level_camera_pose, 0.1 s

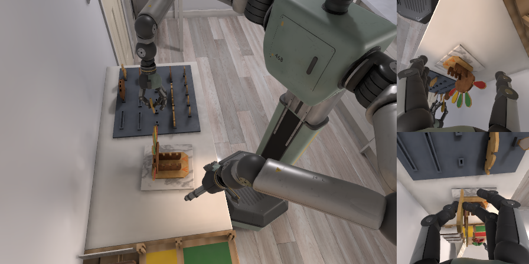R -163 768 690, 3 95 -31, 99 0 12, 1, tips 0 -14 145, 23 35 147, 0 5 143, -23 34 147. L 49 771 339, -31 91 29, -69 0 -72, 126, tips 0 76 145, 23 -74 147, 0 -74 147, -23 -74 147. Base. Camera 954, 3 81 58, 100 -4 0
R459692422503595469599500512001t500500500i500500500m500500500r500500500 L512693335469591529431500428126t500500500i500500500m500500500r500500500 B500500500

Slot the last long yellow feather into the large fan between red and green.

R460684414502597474599501511000t500506498m500493497
